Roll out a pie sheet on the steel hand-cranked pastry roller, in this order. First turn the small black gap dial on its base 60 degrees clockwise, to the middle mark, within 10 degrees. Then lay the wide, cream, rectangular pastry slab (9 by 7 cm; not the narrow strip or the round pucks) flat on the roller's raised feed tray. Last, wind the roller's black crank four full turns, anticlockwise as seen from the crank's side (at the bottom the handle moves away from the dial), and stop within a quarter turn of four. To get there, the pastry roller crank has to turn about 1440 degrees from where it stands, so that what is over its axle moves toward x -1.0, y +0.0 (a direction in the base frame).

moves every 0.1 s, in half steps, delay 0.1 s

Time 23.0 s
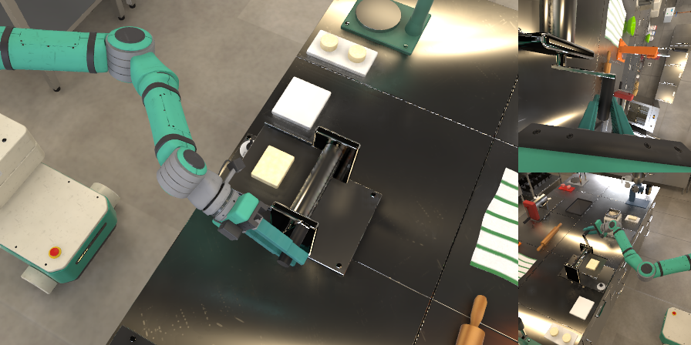C561 R514736332577548458542412477026e424722448

R407498553e486510568
R411516552e480526566
R418532547e479530557
R427552544e475544551
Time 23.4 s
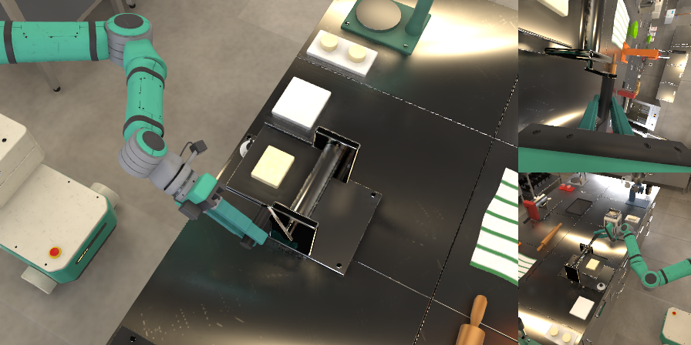C561 R495739342576549458543413476026e421727463

R439568537e472552543
R459588527501500504504e471558531
R478594515501500504492e472556517
R501602504e477556502
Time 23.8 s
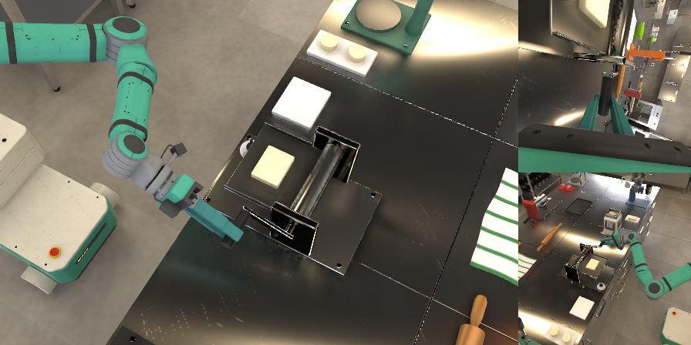C561 R485754348576548457542412476026e415738472

R522606491e475570480
R543602479e480572459
R561590470e491550450
R577572461e509518441
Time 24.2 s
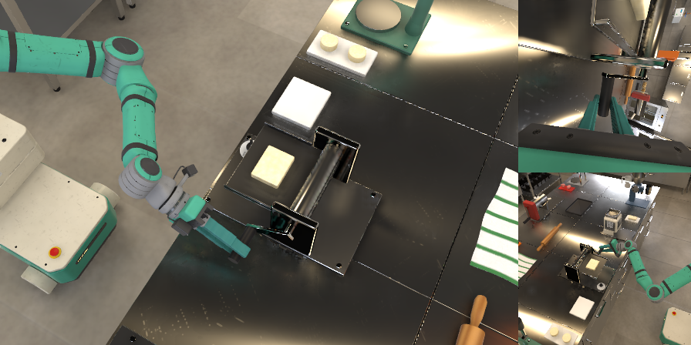C561 R490775345576549457543413476026e409753469

R588558455503498503504e523492431
R593532451503498503492e534472422
R596516450503500503504e535460420
R594494448e536450417
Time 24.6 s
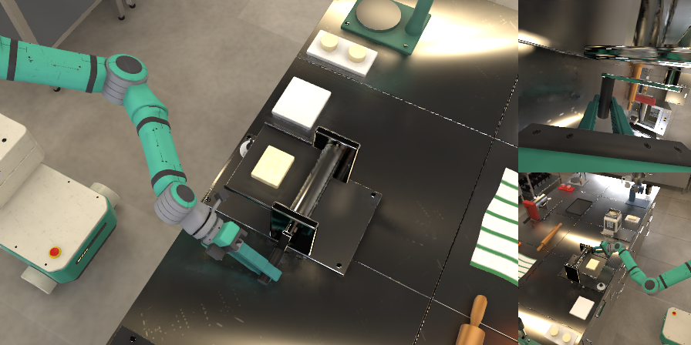C561 R508785335576549457543413476026e412754456

R587476453e536438417
R578456457e531436426
R565438464e527434436
R549416472502498499492e523432450
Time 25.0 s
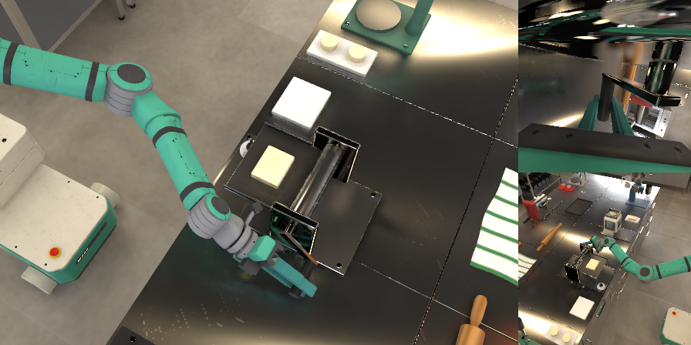C561 R526778325575550457544413476026e419743439

R532410483500498500504e519436471
R510396494500500500492e515440494
R489394504e514444514
R468398517e511454534
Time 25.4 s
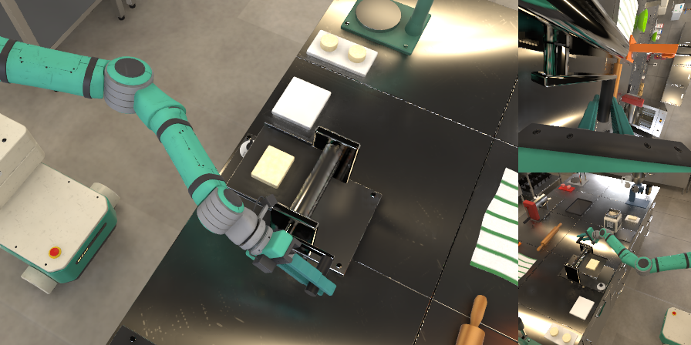C561 R532758322576549458543413476026e423730432

R450410526e509462550
R435422536e503474563
R424440541500500500504e500484571
R411456548501502504492e494490573
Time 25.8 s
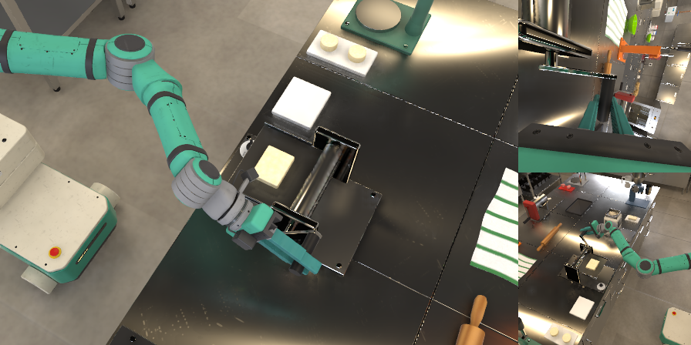C561 R521739328577549458542413476026e425722443

R408472551e490504575
R406492552e485514570
R408508551e482516565
R414528549e480526559
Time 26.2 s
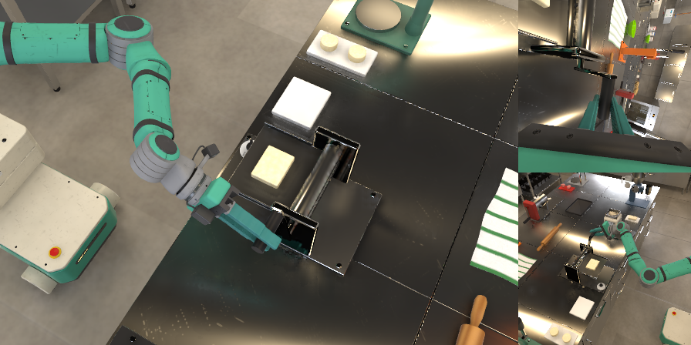C561 R499737340576549458542413476026e421726462

R421544544e475538553
R434562539e474548544
R449576529e473554534
R469596519502500506504e474554521
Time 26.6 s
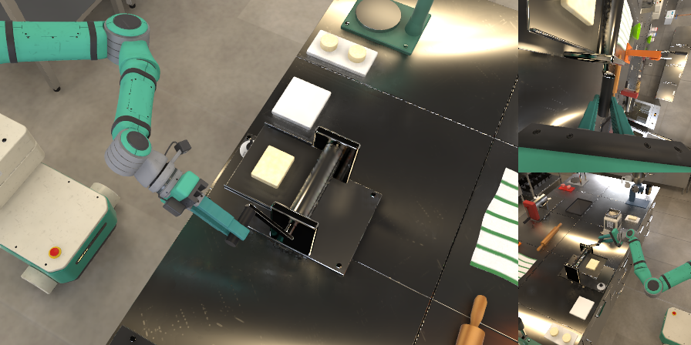C561 R487748347577548457542412477026e417734470

R488604509502500506492e474564506
R513608495e469584482
R534602482
R556600472505500507504
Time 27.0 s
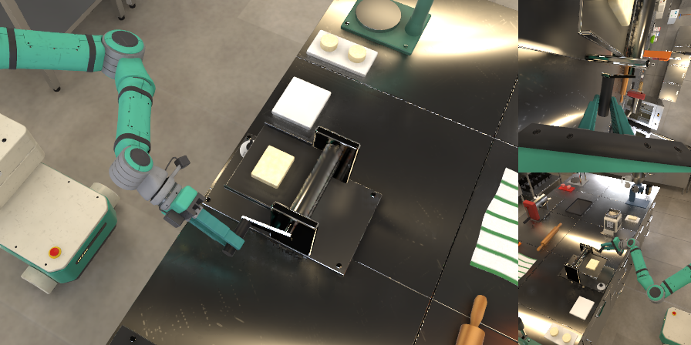C561 R486768347577547457541412477026e410750472

R570582464504498505492e509514447
R580560458e522494436
R589542452e528480429
R594518448e530472422
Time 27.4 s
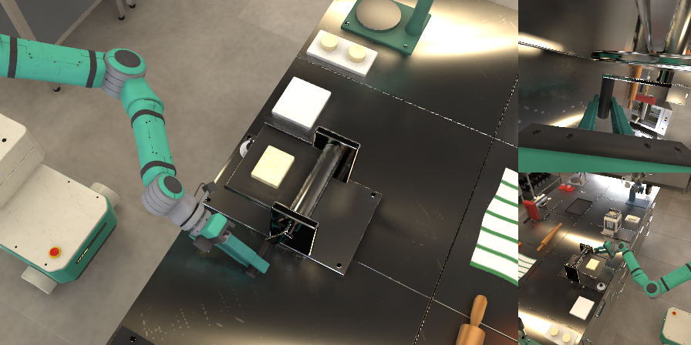C561 R501784339576550457543413476026e410755461

R596504448503500503504e538450416
R590478450503500503492e539438418
R581464455501500502504e532436423
R567440463499500498492e524440435
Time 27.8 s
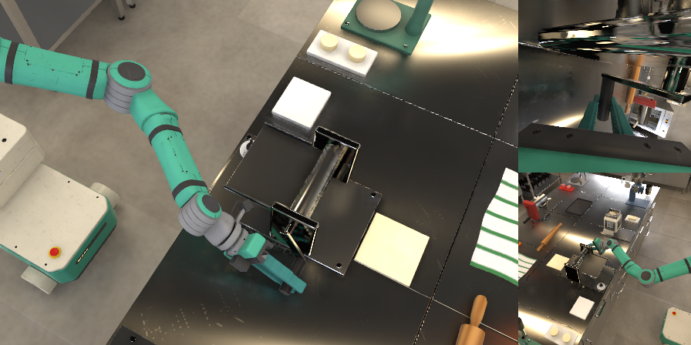C561 R521782328575551458545414475026e417746444

R553426471e520440447
R537408479e520434462
R517400489e517436483
R497404499e514444503
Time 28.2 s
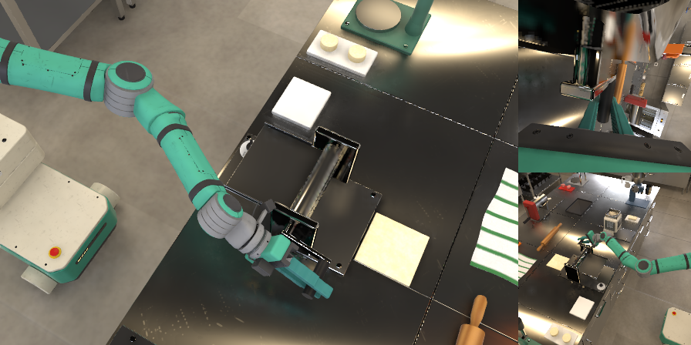C561 R532766322576549457543413476026e422734433

R483416507e510454515
R480440510e507466519
R482460509e504478516
R489480504e503490507
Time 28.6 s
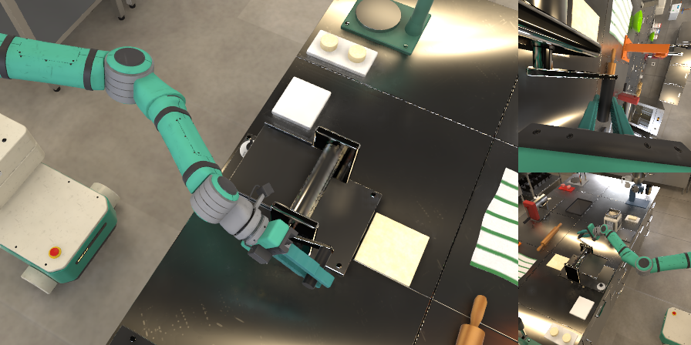C561 R530750323576549457543413476026e424725435

R493492503e501494502
Re502494499
hold
R496496501
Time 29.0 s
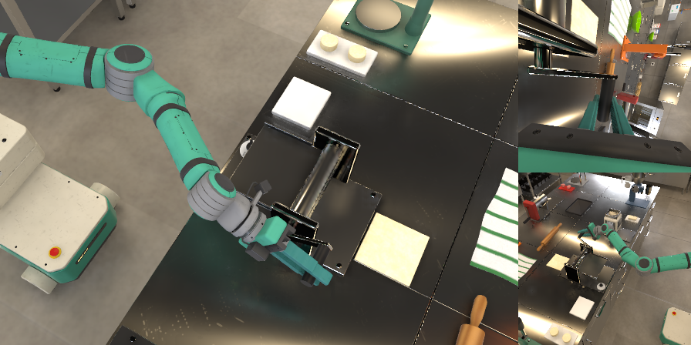C561 R529749324576549457543413476026e424724437

R489486504
R480472510
R464458518e503480531
R449448529e503478546
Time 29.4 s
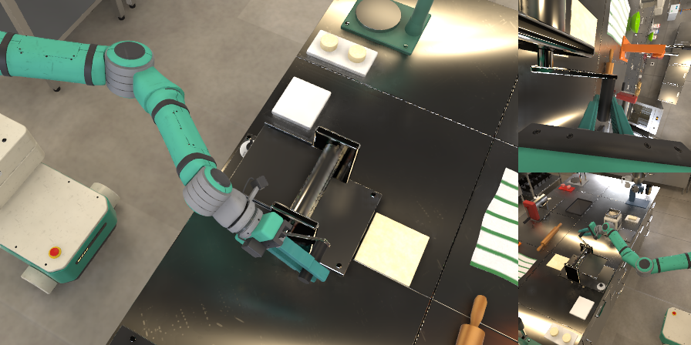C561 R527745325576549457543413476026e425723438

R431454538501500502504e498486561
R417458545501500502492e494492567
R410476550e491502570
R412498549501500502504e486514568
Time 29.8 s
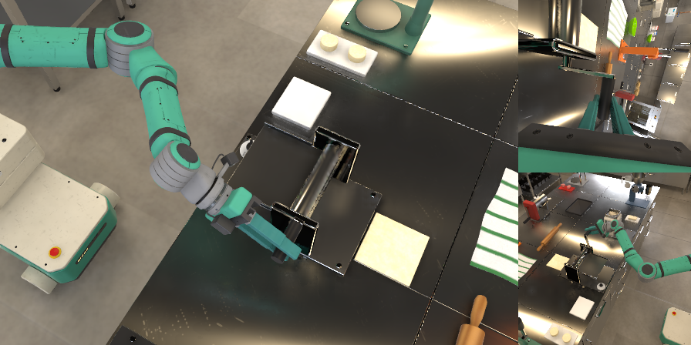C561 R511735334576550458544413476026e424721451

R412512549501502502492e482524565
R415530546e479528557
R426546542e477540550
R437562535e476544542
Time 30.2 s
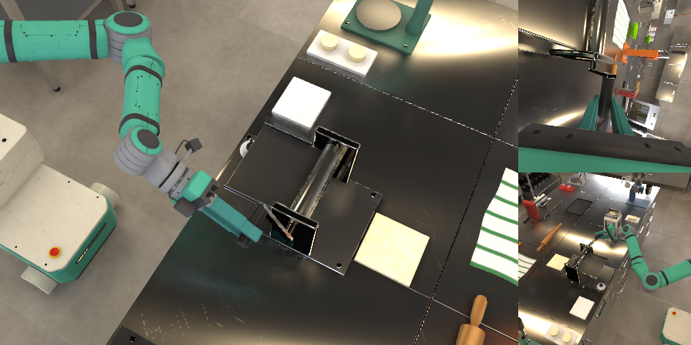C561 R493740344577548457542412476026e420728465

R451578528e474550532
R469592519e476552520
R490602506e470574501
R509606496e467588483
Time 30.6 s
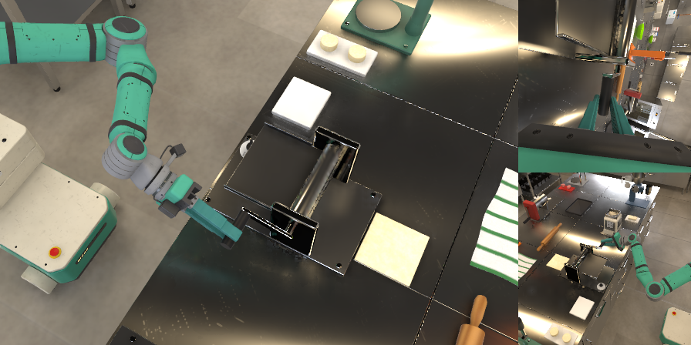C561 R484756349576548457542413476026e414739473

R530602484e476570471
R548596475e494536462
R566580466e505520451
R576566459e515502440
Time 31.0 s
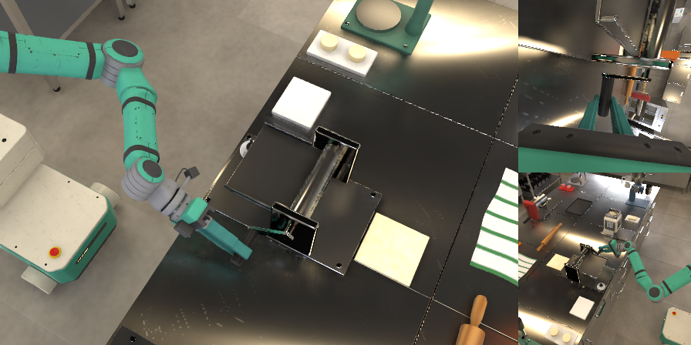C561 R491776345576549457542413476026e408755468

R587550453503498501504e527484432
R589528452502498499492e529480424
R588508451e530468422
R588496451504500505504e536446417
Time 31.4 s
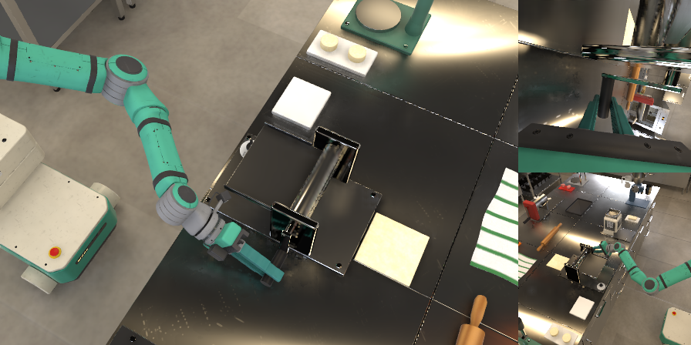C561 R512784333576549457543413476026e414751451

R584472452503500501492e533442420
R576458458e530436424
R566446466503498503504e530428433
R550428470503498503492e525428443
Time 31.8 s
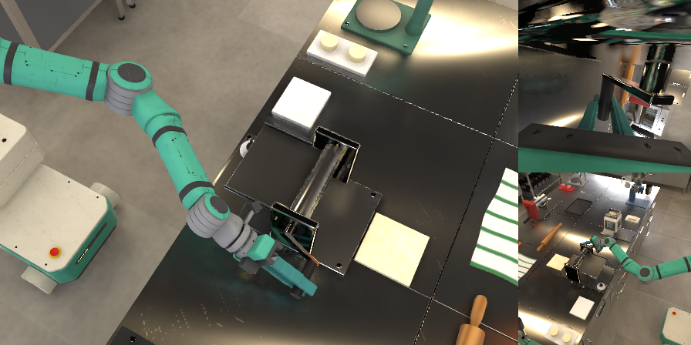C561 R526777326576548457542412477026e419743440

R532412477e520430462
R513400489e518436485
R493396503e514442509
R475402512501500502504e512448530
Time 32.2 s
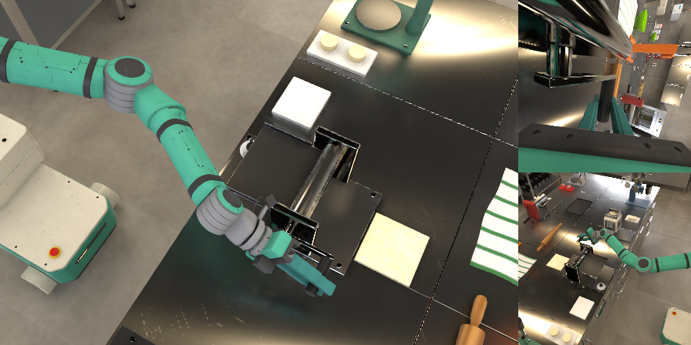C561 R532756323577549458542413476026e424727434

R454406524501502504492
R438414533
R424434541e500478566
R418454543501500504504e496482568
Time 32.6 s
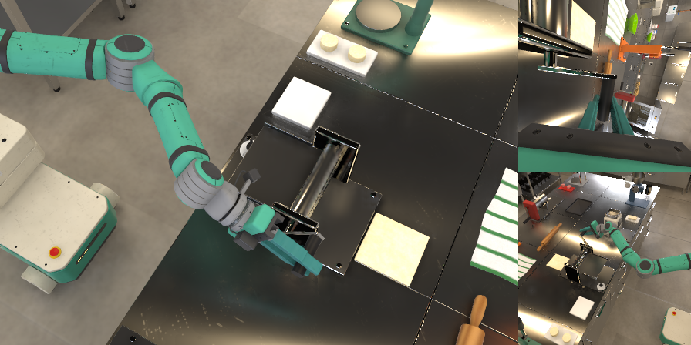C561 R522740328576548457542413476026e425722442

R411470548501500504492e493496569
R408490551500500500504e487512572
R410504550500500500492e482524569
R413520547e481526561
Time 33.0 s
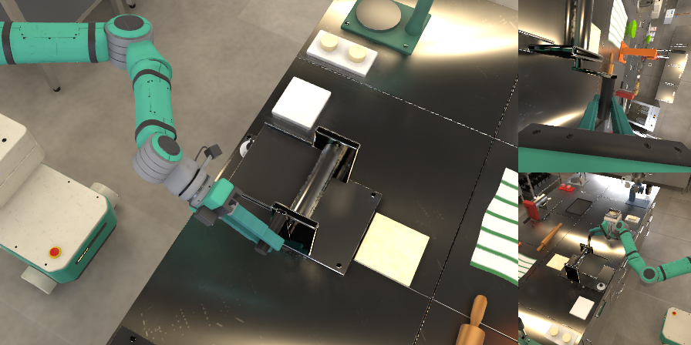C561 R503736338577548458542412477026e423722458

R421538544501502504500e478534554
R431556538501502502504e474544549
R445568530501500502492e472552539
R461580522501500504500e474554527
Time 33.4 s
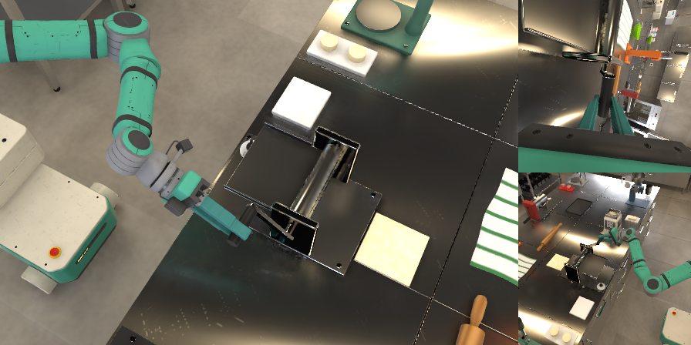C561 R488746347577548458542412476026e418732469

R481594512e469576508
R500602500e464594490
R522602489e474572478
R541598478e487546471
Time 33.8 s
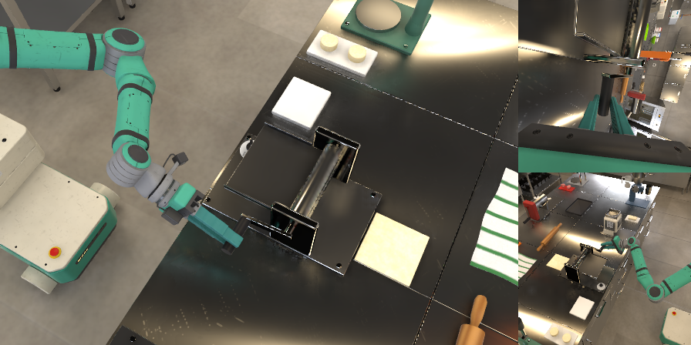C561 R485765348576548457542412476026e411748472

R559588469e503520458
R571572462e517500444
R576554458501500504504e522492440
R570532460501500502492e522486442
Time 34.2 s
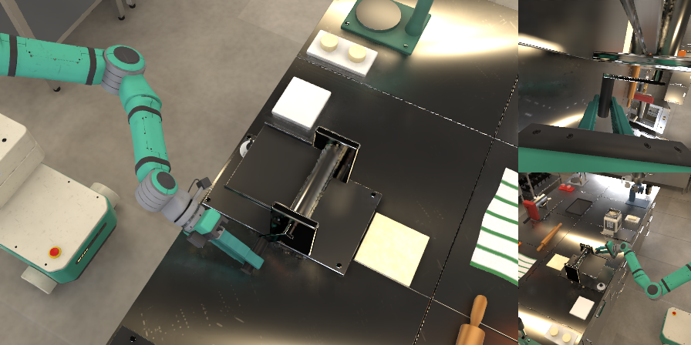C561 R498782341575550457544413476026e410755464

R555514470e518486452
R539512478503500503504e518480463
R521502488503500503492e511484479
Re506492489
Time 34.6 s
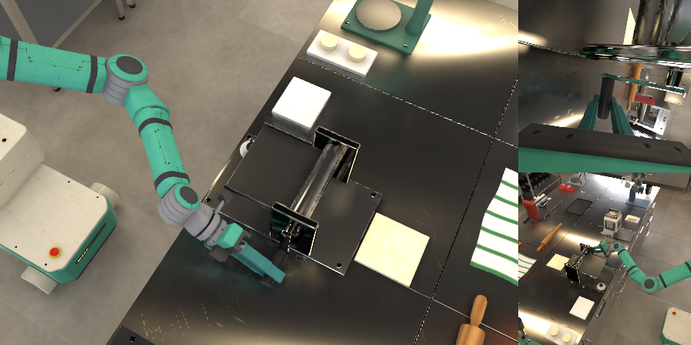C561 R508785335576549457543413476026e413753454

hold
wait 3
R500498500
R499500498500500500514
R499500498500500500513
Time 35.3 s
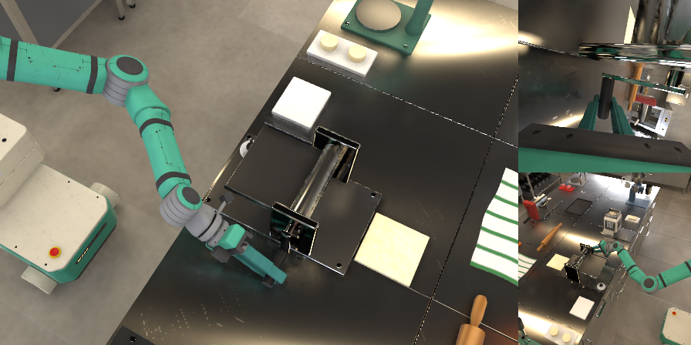C561 R509785335575550457544413476026e413753453

hold
hold
R496498501500500500513e503494503
R483490511e499496515
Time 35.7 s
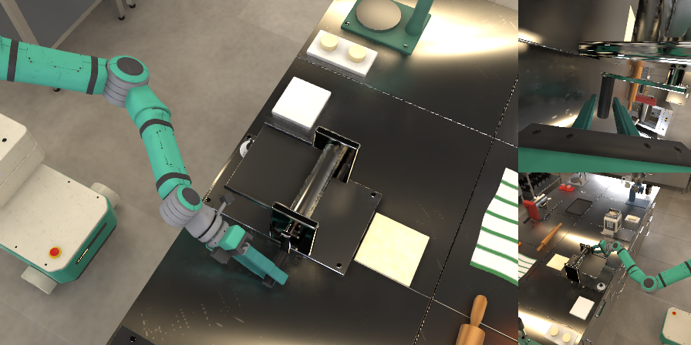C561 R509785335575550457543413475039e414753453

R467478519500500500527e494500528
R450462530e491500542
R436448534500500500516e491496549
R443438529e497486542
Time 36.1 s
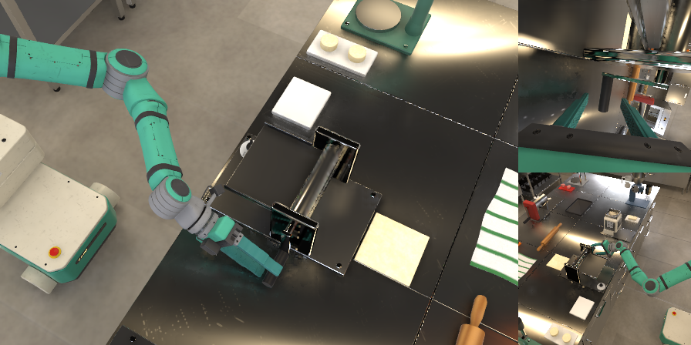C561 R500778341576550457543413476091e411752463

R457438521501500502507e503478529
R472452515e505480517
R485468510e504486511
R494486507e502492506
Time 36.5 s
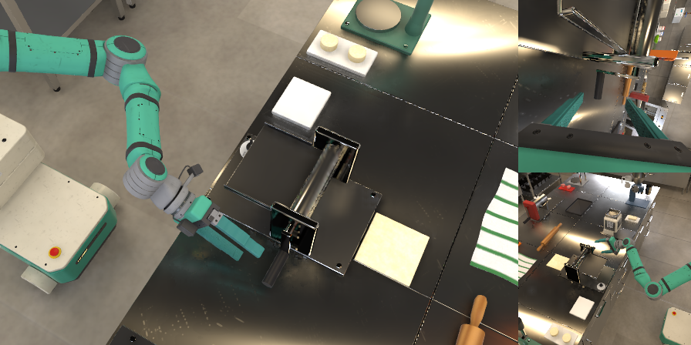C561 R491767344575550457544413476101e412749467

hold
hold
hold
hold
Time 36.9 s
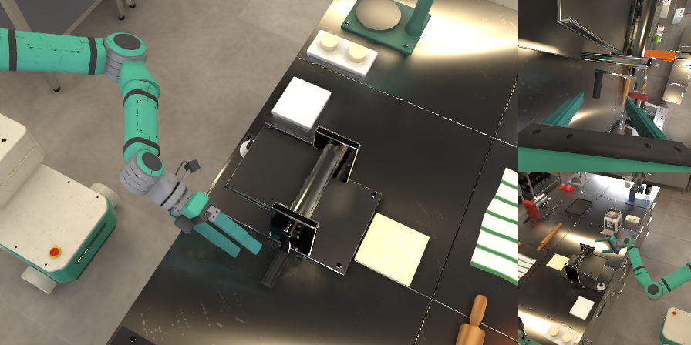C561 R490766345575550458544414476101e412748468

hold
hold
hold
hold
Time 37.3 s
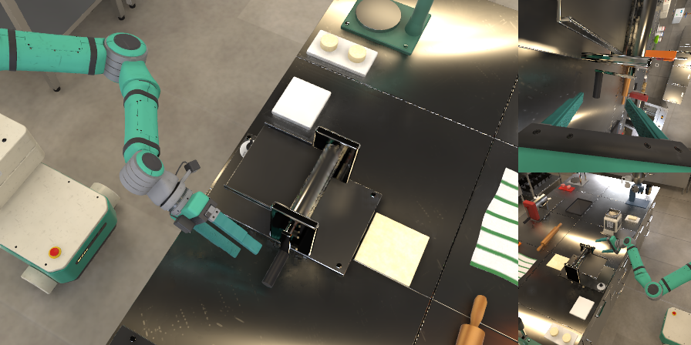C561 R490766345575550458544414476101e412748468

hold
hold
hold
hold
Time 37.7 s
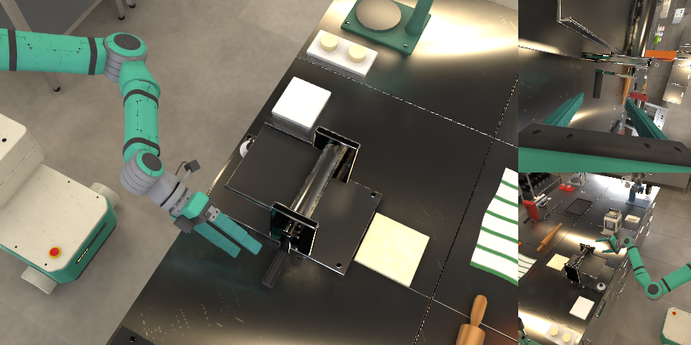C561 R490766345575550458544414476101e412748468

done
